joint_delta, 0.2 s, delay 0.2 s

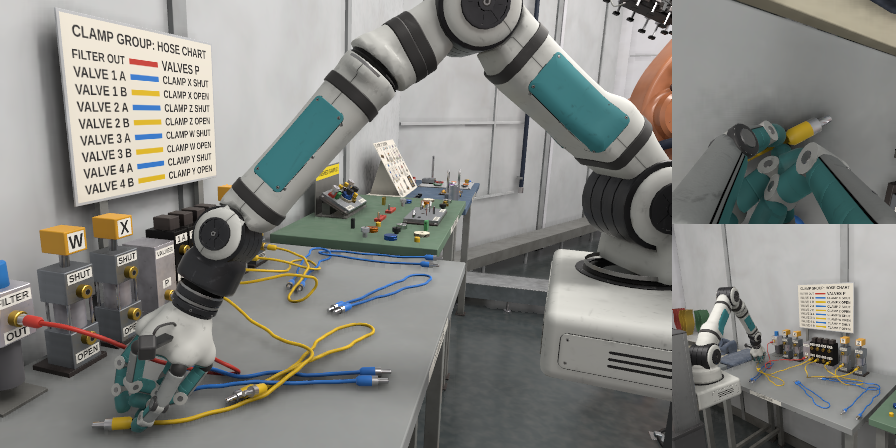R joints -32 42 97 28 16 43, 621 385 17, 32 35 -88, 79 -61 5, 14, tips 0 -12 148, -20 7 93, 16 21 146, -5 4 147, 12 4 124. Torso joints 670. Base. Camera 159 806 393, 40 -89 -22, -91 -41 1

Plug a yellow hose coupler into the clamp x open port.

R500489503489507512495t500505497i500500501m500500500r502493498l500500500 B500500500
